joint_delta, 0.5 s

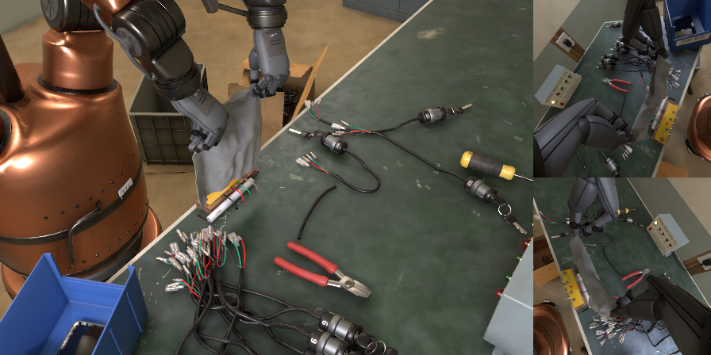R joints -67 50 -55 99 38 48 -19, 426 71 224, -44 -1 -90, 84 35 -41, 0, tips 11 34 106, 15 44 106, 3 42 106, -11 38 102. L joints -10 18 -19 109 0 44 -28, 422 218 225, -43 0 -90, -85 35 40, 0, tips 11 -32 105, 14 -43 105, 4 -42 106, -10 -38 102. Torso joints 78. Camera 933 -371 755, -47 55 -69, 79 61 -5

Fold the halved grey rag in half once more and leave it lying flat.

R595556557447514572490501t503524491i501486494m501493496r500500500 L524606503434512573510500t504480492i502512495m499506497r500500500
